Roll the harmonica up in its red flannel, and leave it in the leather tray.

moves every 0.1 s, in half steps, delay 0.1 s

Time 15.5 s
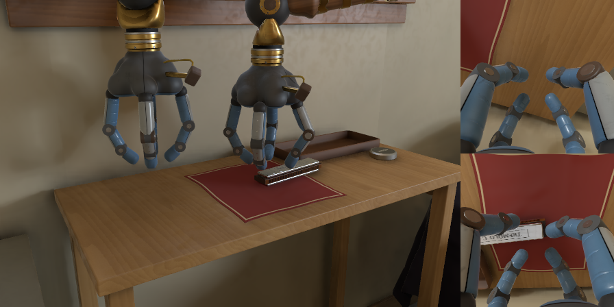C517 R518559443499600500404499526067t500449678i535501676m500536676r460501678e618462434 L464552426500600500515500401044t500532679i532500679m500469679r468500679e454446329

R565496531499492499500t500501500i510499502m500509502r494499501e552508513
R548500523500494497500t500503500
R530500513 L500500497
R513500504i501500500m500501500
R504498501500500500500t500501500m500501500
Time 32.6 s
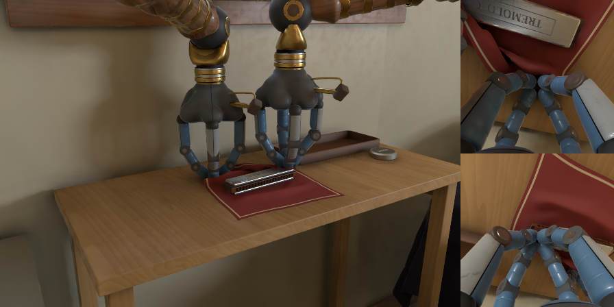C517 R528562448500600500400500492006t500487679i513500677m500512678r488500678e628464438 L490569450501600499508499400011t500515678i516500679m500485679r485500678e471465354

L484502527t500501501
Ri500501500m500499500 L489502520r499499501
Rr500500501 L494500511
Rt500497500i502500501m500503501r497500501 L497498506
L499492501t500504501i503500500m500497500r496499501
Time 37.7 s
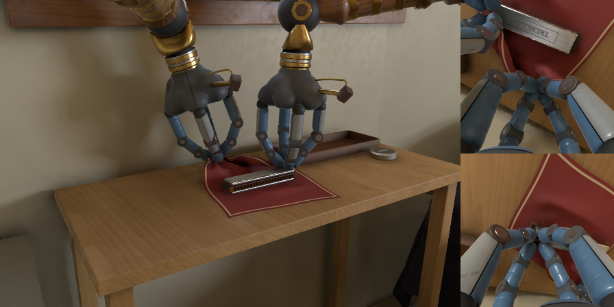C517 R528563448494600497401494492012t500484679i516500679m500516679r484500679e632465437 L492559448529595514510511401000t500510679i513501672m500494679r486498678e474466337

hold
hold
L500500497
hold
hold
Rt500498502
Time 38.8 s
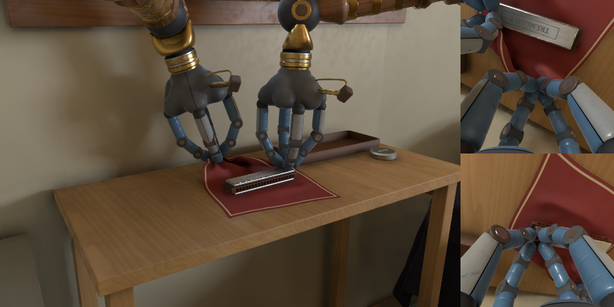C517 R528562448494600497401494492012t500484679i516500679m500516679r484500679e632465437 L492559448529595514510511401000t500510679i513501672m500494679r486498678e474466337

hold
L504496493
Rr496499502 L509494483
L514492469
L518490459
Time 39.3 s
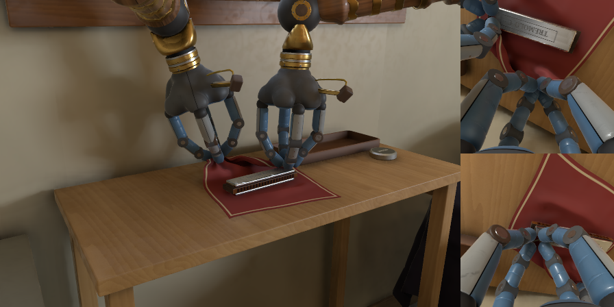C517 R528562448494600497401494492012t500484679i516500679m500516679r484500679e632465437 L494558445529595514510512401000t500510679i513501672m500494679r486498678e475466334

Rr497499502 L523494455499500499500e499490465
L524500456e499490467
L521506459e503494469
L520510460e506496472
L518510468e503496477
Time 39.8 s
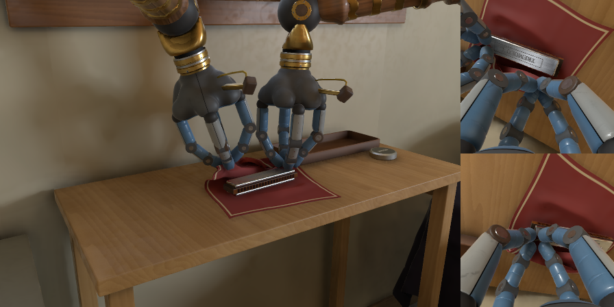C517 R528562448494600497401494492012t500484679i516500679m500516679r485500679e632465437 L499559434529595514510511401000t500510679i513501672m500494679r486498678e475464325

L516510473
L511506480
L506504489
L504502496
hold
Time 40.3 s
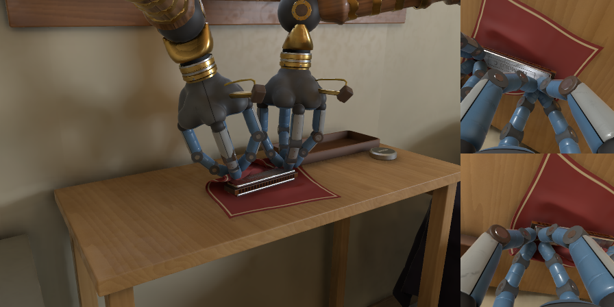C517 R528562448494600497401494492012t500484679i516500679m500516679r485500679e632465437 L501561429530595514510511401000t500510679i513501672m500494679r486498678e476463320

Rr495500502
hold
hold
L504494499
Rr496500501 L507490501
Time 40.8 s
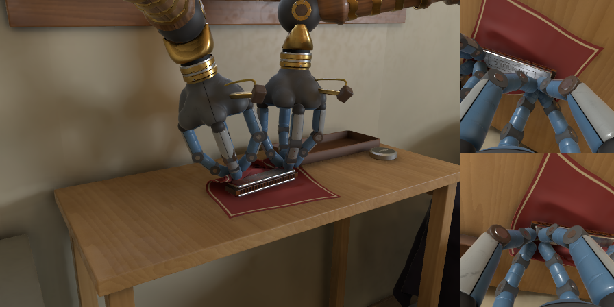C517 R528562448494600497401494492012t500484679i516500679m500516679r484500679e632465437 L501561429530595513510511401000t500510679i513501672m500494679r486498678e476463320

L513482507
Rt500498501 L520474514
L525474509
Rt500498501 L528480497
Rr498499502 L524494485
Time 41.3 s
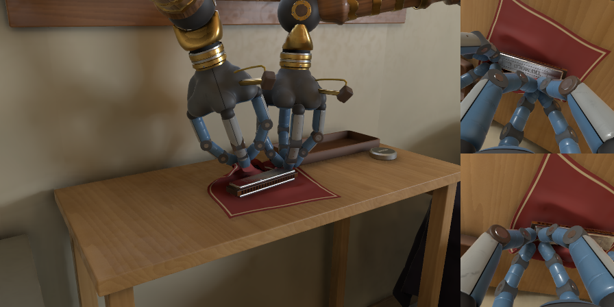C517 R528563448494600497401494492012t500484679i516500679m500516679r483500679e632465437 L506555431530595513510511401000t500510679i513501672m500494679r486498678e477464321

L520506475
R501504499 L514514475
L511518480e500494492
L509518486
L506512492
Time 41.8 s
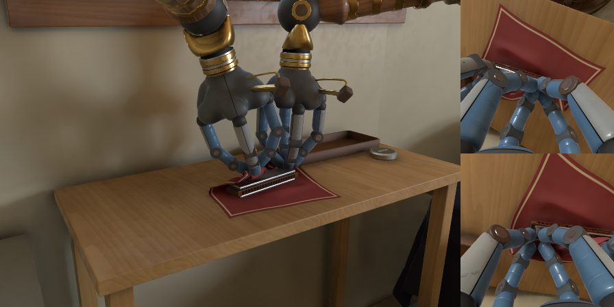C517 R528563448494600497401494492012t500484679i516500679m500516679r484500679e632465437 L510558426530595513510511401000t500510679i513501672m500494679r486498678e478463317

L504504496
Rr497500502 L503500497
hold
hold
L501500496494500500500
L501500496487500499500t500489493i498499499m500515489r515502491
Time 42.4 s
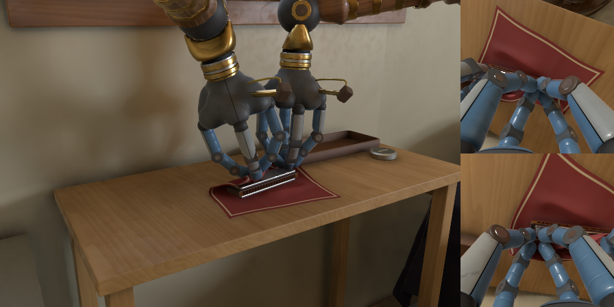C517 R528563448494600497401494492012t500484679i516500679m500516679r485500679e632465437 L510560425530595513510511401000t500510679i513501672m500494679r486498678e478463317

L501498496483500500500t500504497i507499503m500496496r500502497
L501498493482500501500t500517500i516499507m500478502r486502501
Rr496501502 L503498489479502501500t500517501i517500507m499475502r483502502
L504498487479502501500t500518502i512500504m499478503r484501503
L506498486480502500500t500508500m500490500r492500501
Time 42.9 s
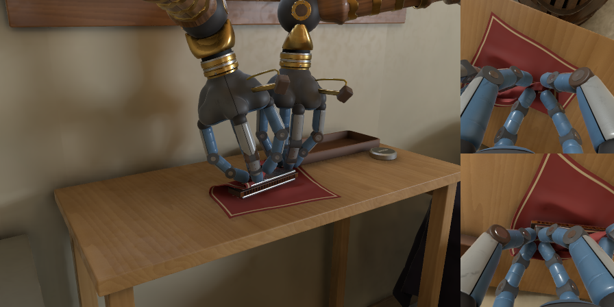C517 R528563448494600497401494492012t500484679i516500679m500516679r485500679e632465437 L510560423530595498510495401026t500524678i526500678m500478679r476500678e477465324

L506500483482502501500m500496500
L509502480486502506500e490502521
Rr495500502 L511502477493502507500
L513506476496502507500
L514508475496502507500r501500500
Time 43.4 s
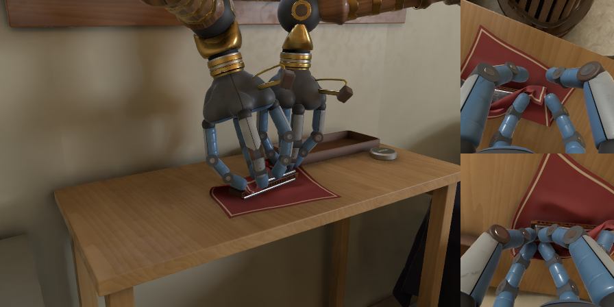C517 R528563448494600497401494492012t500484679i516500679m500516679r485500679e632466437 L512560418527595485508482402044t500532678i532500679m500468679r468500679e475465329

L518512476496502507500
L517512477497502506500
L517508477499502504500
L516502476499502504500
Rr496499501 L510492476504502507500
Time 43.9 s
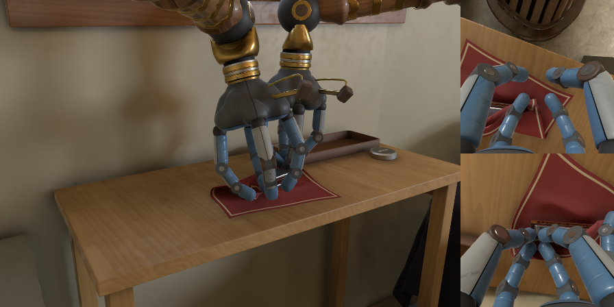C517 R528563448494600497401494492012t500484679i516500679m500516679r484500679e632466437 L516563411522596482508480402044t500532678i532500679m500468679r469500679e476465328

Rt500499501 L506482477508500509500
L497470477514500514500e482472462
L490464479518502518500
Rt500498501r498499502 L487468482521502521500
L490476487518502521500
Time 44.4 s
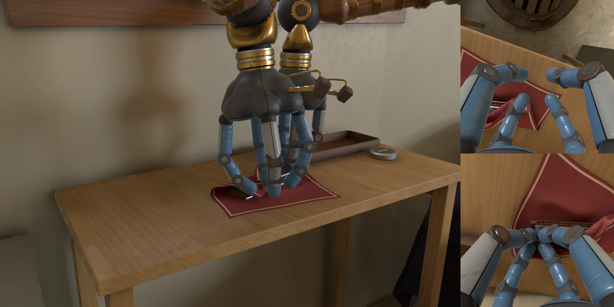C517 R528563448494600497401494492011t500485679i516500679m500516679r481500679e632465437 L515558406510599491509490401044t500532678i532500679m500468679r469500679e473459318

Rr501500500 L496486493510500513500
Rr502500500
Rt500497502r503500499
Rr503500499
Rr503500499
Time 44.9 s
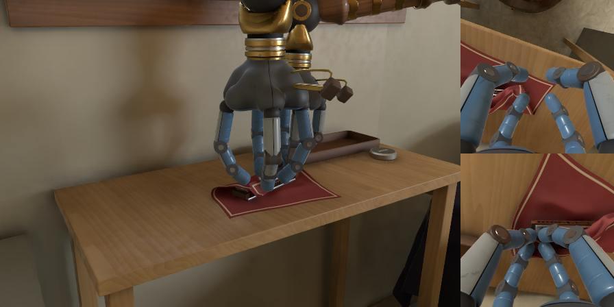C517 R528563448494600497401494492011t500485679i516500679m500516679r481499680e632465437 L513555405500600500509500400044t500532678i532500679m500468679r469500679e472457313

Rt500496502r503501499
Rr503501498
hold
hold
hold
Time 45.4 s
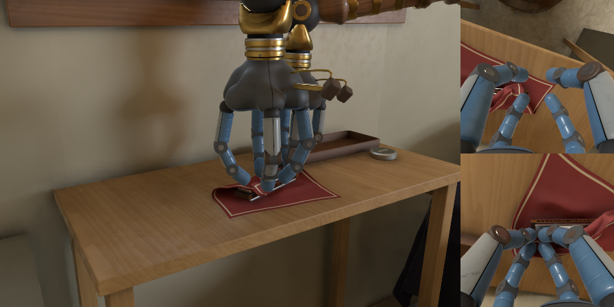C517 R528563448494600497401494492011t500485679i516500679m500516679r485500679e632465437 L513555405500600500509500400044t500532678i532500679m500468679r469500679e472457313

Rr499500500
Rr499500501
Rt500496501
hold
hold
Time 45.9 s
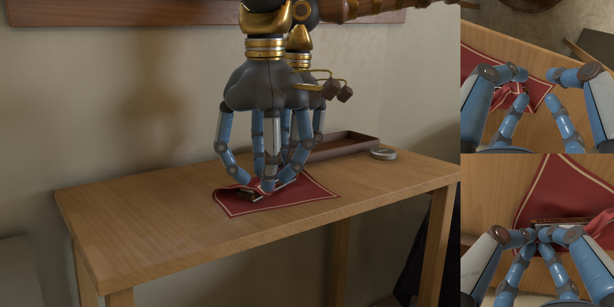C517 R528563448494600497401494492011t500484678i516500679m500516679r484500679e632465437 L513555405500600500509500400044t500532678i532500679m500468679r469500679e472457313

Rt500496502
hold
hold
Rr501499499
Rt500497502
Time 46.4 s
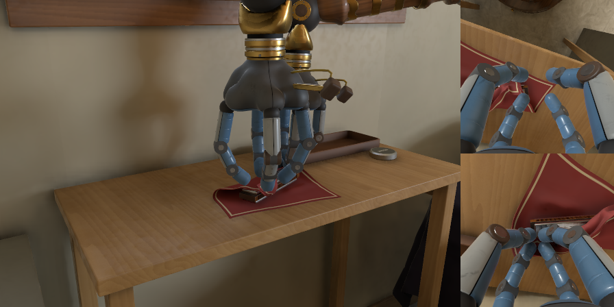C517 R528563448494600497401494492012t500484678i516500679m500516679r484500679e632465437 L513555405500600500509500400044t500532678i532500679m500468679r469500679e472457313

hold
Rr499500500
hold
Rt500497502
hold
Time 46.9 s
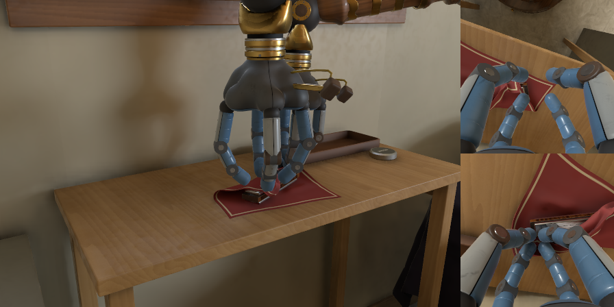C517 R528563448494600497401494492012t500484679i516500679m500516679r484500678e632465437 L513555405500600500509500400044t500532678i532500679m500468679r469500679e472457313

hold
hold
hold
hold
hold
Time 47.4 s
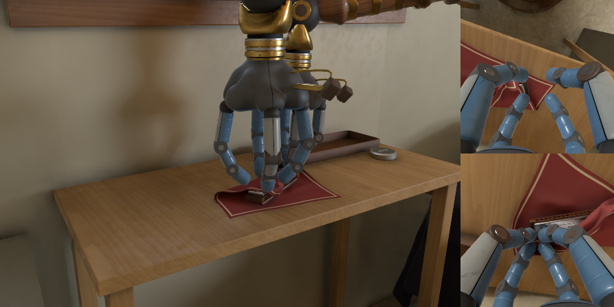C517 R528563448494600497401494492012t500484679i516500679m500516679r484500678e632465437 L513555405500600500509500400044t500532678i532500679m500468679r469500679e472457313

hold
hold
hold
hold
hold
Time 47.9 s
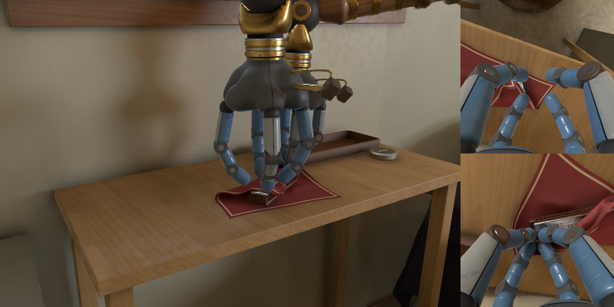C517 R528563448494600497401494492012t500484679i516500679m500516679r484500678e632465437 L513555405500600500509500400044t500532678i532500679m500468679r469500679e472457313

Rt500496502
hold
hold
hold
hold
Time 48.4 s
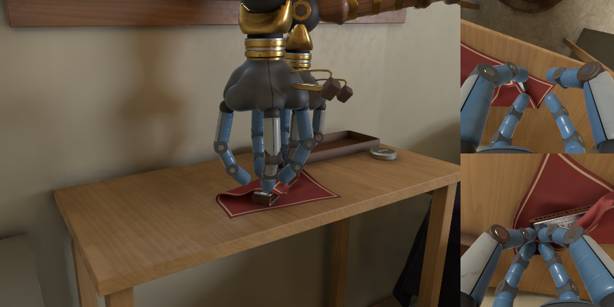C517 R528563448494600497401494492012t500484679i516500679m500516679r484500678e632465437 L513555405500600500509500400044t500532678i532500679m500468679r469500679e472457313

hold
hold
hold
Rt500497502
hold
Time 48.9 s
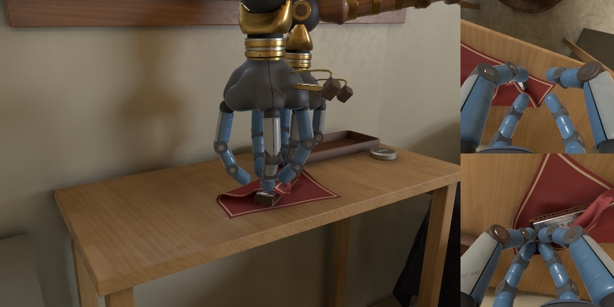C517 R528563448494600497401494492012t500484679i516500679m500516679r484500678e632465437 L513555405500600500509500400044t500532678i532500679m500468679r469500679e472457313

hold
hold
hold
Rt500497502
hold
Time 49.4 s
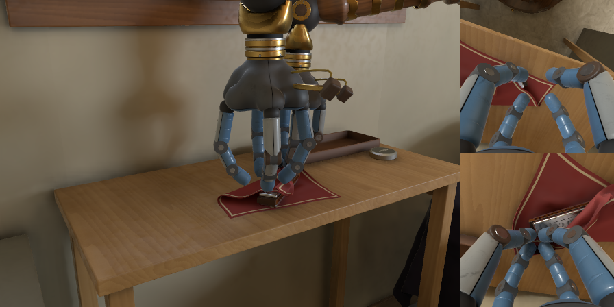C517 R528563448494600497401494492012t500484679i516500679m500516679r484500678e632465437 L513555405500600500509500400044t500532678i532500679m500468679r469500679e472457313

hold
hold
hold
hold
hold
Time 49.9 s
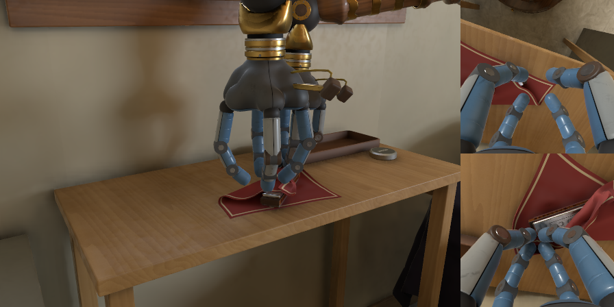C517 R528562448494600497401494492011t500484679i516500679m500516679r484500678e632465437 L513555405500600500509500400044t500532678i532500679m500468679r469500679e472457313

hold
Rt500497501
hold
hold
hold
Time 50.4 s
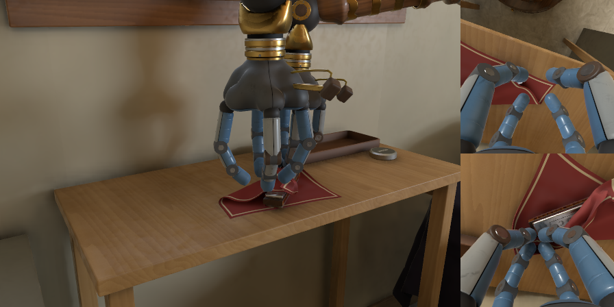C517 R528563448494600497401494492011t500484679i516500679m500516679r484500678e632465437 L513555405500600500509500400044t500532678i532500679m500468679r469500679e472457313

hold
hold
hold
R501496499
R501488499
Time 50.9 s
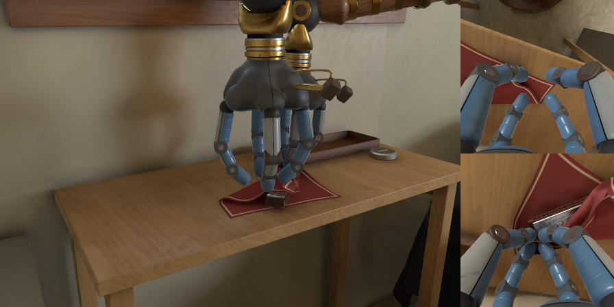C517 R528562448494600497401494492012t500484679i516500679m500516679r484500678e632465437 L513555405500600500509500400044t500532678i532500679m500468679r469500679e472457313

R504472499
R510456499t500499499i503500500m500503500r497500500 L501498499501500501500
R527448501503500494500t500494499i509500500m500509500r492500500
R544450504504500490500t500489499i514500500m500514500r487500501e525494517
R541464504503500492500t500488500i513500500m500513500r487500501e521494516
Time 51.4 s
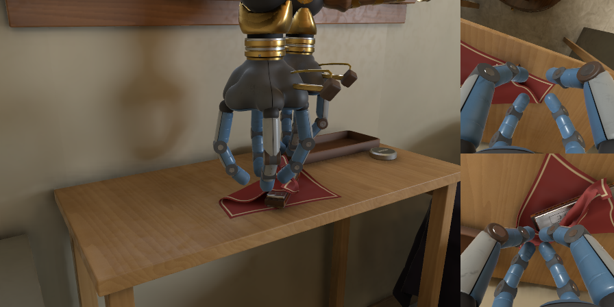C517 R530554449495600498400495492019t500480679i518500679m500518679r481500678e636465438 L513555405500600500509500400044t500532678i532500679m500468679r469500679e472457313

R528478503503500494500
R514490500501500496500t500497500
L501500499
hold
hold
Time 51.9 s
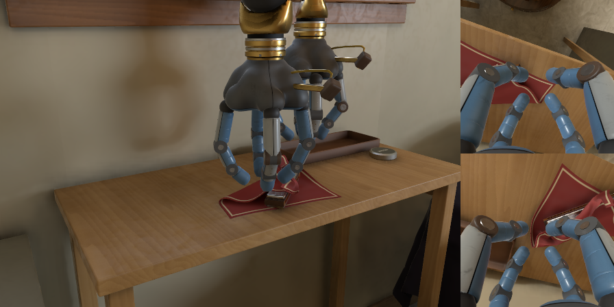C517 R536549450500600500400500492043t500468679i531500679m500531679r468500679e640465440 L513555405500600500509500400044t500532678i532500679m500468679r469500679e472457313

R504500490500504500500t500497500i503500500m500503500r497500500 L494498491
R506502477500506500500t500492500i508500500m500508500r492500500 L482496484
R509504458500512500500t500487500i513500500m500513500r487500500 L460494469e477466474
R510504442500516500500t500484500i517500500m500517500r484500500 L442490456e470452462
R512508432500520500500t500483500i518500500m500518500r482500500 L425488445e478444446
